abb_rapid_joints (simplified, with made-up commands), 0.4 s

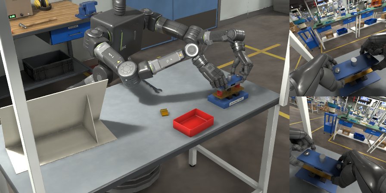R joints 83 19 -58 74 40 -74 70, 710 -60 92, 14 37 -92, 96 -29 3, 28, tips 15 18 124, 15 78 125, 6 44 69, -10 39 62, -22 40 56. L joints 86 7 -36 40 58 -68 8, 745 55 93, -9 -38 -92, -96 29 -3, 29, tips 15 -17 124, 15 -78 125, 6 -44 69, -9 -40 62, -22 -40 56. Torso joints 178. Base. Camera 1408 -1533 909, -54 69 -47, 80 60 -4
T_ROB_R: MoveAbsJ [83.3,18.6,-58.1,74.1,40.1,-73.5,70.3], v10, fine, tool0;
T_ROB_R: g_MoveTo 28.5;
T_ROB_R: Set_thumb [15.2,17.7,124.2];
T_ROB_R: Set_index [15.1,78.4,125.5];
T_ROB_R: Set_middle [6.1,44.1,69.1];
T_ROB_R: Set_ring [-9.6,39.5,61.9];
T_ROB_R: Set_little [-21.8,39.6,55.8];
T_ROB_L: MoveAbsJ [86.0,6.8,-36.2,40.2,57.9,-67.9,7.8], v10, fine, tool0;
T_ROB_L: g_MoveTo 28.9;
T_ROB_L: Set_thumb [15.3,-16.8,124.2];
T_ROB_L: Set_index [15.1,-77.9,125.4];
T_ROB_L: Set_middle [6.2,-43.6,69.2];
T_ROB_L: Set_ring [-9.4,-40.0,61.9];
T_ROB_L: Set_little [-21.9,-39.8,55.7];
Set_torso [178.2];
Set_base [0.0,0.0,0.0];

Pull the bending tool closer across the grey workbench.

T_ROB_R: MoveAbsJ [83.0,19.8,-57.3,74.3,44.0,-71.3,64.2], v20, fine, tool0;
T_ROB_R: g_MoveTo 13.7;
T_ROB_R: Set_thumb [15.2,21.2,123.6];
T_ROB_R: Set_index [15.1,70.9,124.5];
T_ROB_R: Set_middle [6.1,44.1,64.2];
T_ROB_R: Set_ring [-9.6,39.5,59.0];
T_ROB_R: Set_little [-22.1,41.1,52.5];
T_ROB_L: MoveAbsJ [81.9,11.1,-39.5,53.6,54.6,-68.8,20.7], v150, fine, tool0;
T_ROB_L: g_MoveTo 11.9;
T_ROB_L: Set_thumb [15.8,-24.0,123.2];
T_ROB_L: Set_index [16.0,-65.4,124.3];
T_ROB_L: Set_middle [6.2,-43.6,64.3];
T_ROB_L: Set_ring [-9.9,-40.5,57.7];
T_ROB_L: Set_little [-22.1,-41.3,52.4];
Set_torso [179.2];
Set_base [-0.1,0.0,0.0];
